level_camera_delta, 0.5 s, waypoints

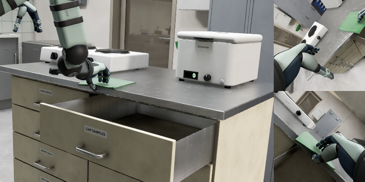R -122 217 1160, 19 80 56, 42 -58 69, 30, tips 13 18 104, 18 60 105, 4 61 105, -10 60 103. L -382 50 1246, 0 100 0, -61 0 -79, 81, tips 13 10 103, 18 -89 104, 3 -89 105, -11 -90 102. Camera 388, 1 20 98, 100 -5 0

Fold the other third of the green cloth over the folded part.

R498496497500500500484t500507500i500489500m500490500r500490500 L500500500
